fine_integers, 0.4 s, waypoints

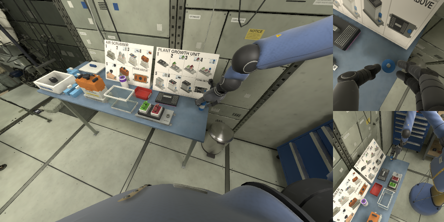R 608 -253 67, 41 7 -91, 16 -99 0, 40, tips 0 -31 177, 15 32 178, -15 32 178. Camera 132 -8 575, 64 -1 -77, -2 -100 0
60826,-25348,6715,-30264,-2463,-6603,4037,0,-3116,17682,1517,3165,17815,-1517,3176,17813

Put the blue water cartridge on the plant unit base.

61131,-25251,5184,-30268,-2462,-6679,2833,0,-2729,17684,1517,2378,17813,-1517,2389,17812
